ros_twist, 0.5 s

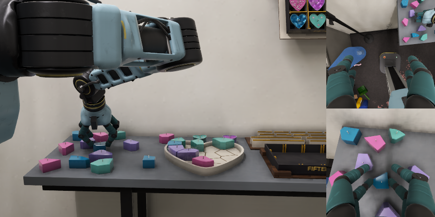R 587 -83 887, 49 11 -87, 22 -98 0, 45, tips 19 -31 131, 19 30 131, -19 24 132, -19 -24 132. L 323 201 1214, 20 0 -98, 0 -100 0, 112, tips 19 66 131, 19 -66 131, -19 -66 131, -19 66 131. Base. Camera -357 -456 1197, 96 18 -22, 19 -98 -1

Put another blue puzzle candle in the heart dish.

right_twist: {linear: {x: -0.001, y: 0.000, z: 0.025}, angular: {x: 0.00, y: 0.00, z: 0.00}}
right_gripper: {position: 0.045}
right_thumb: {thumb_x: 0.000, thumb_y: 0.000, thumb_z: 0.000}
right_index: {index_x: 0.000, index_y: 0.000, index_z: 0.000}
right_middle: {middle_x: 0.000, middle_y: -0.006, middle_z: -0.003}
right_ring: {ring_x: 0.000, ring_y: 0.012, ring_z: -0.003}
left_twist: {linear: {x: 0.000, y: 0.000, z: 0.000}, angular: {x: 0.00, y: 0.00, z: 0.00}}
left_gripper: {position: 0.112}
left_thumb: {thumb_x: 0.000, thumb_y: 0.000, thumb_z: 0.000}
left_index: {index_x: 0.000, index_y: 0.000, index_z: 0.000}
left_middle: {middle_x: 0.000, middle_y: 0.000, middle_z: 0.000}
left_ring: {ring_x: 0.000, ring_y: 0.000, ring_z: 0.000}
cmd_vel: {linear: {x: 0.000, y: 0.000}, angular: {z: 0.000}}
